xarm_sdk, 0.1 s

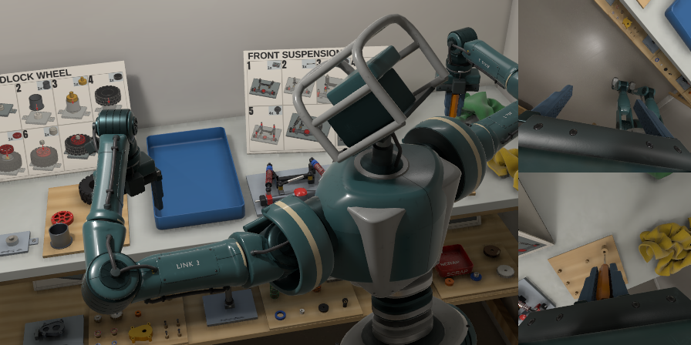R 333 -609 166, -1 1 -100, -68 -73 0, 20. L 339 372 308, 0 0 -100, 0 -100 0, 110. Base. Camera -733 849 1213, 65 -49 -58, -61 -79 -3
right.set_servo_cartesian([332.5, -609.3, 166.2, 180.0, 0.5, -43.2])
right.set_gripper_position(156)
left.set_servo_cartesian([339.0, 371.7, 308.0, 179.9, 0.0, 0.1])
left.set_gripper_position(850)
base.move(0.0, 0.0, 0.0)

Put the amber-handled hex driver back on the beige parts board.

right.set_servo_cartesian([332.5, -609.3, 159.2, 179.9, 0.4, -42.9])
right.set_gripper_position(116)
left.set_servo_cartesian([338.9, 371.8, 308.2, 180.0, 0.0, 0.1])
base.move(-0.1, -0.1, 0.0)
